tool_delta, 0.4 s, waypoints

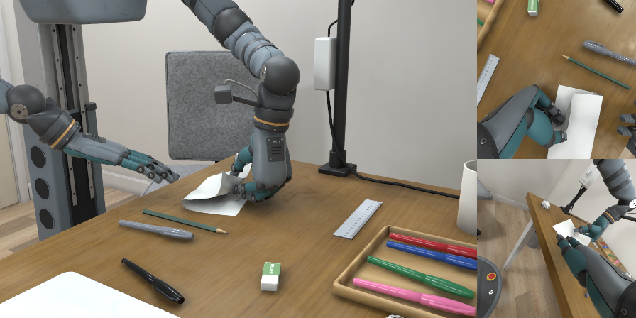R -221 336 844, 13 99 2, 96 -13 24, 29, tips 55 104 74, 27 143 97, 4 153 102, -18 145 97, -40 122 85. L -4 328 839, -45 71 54, -32 -69 65, 15, tips 10 -11 125, 20 -40 122, 5 -42 123, -13 -47 122, -27 -49 110. Camera 1085, 0 30 95, 100 2 0

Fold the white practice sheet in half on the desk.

R504515503501496524499t501500500i501500500m500500500r500500500l500500501 L500500500500500500499t500500500i501500500m500499500r500500500l500500500
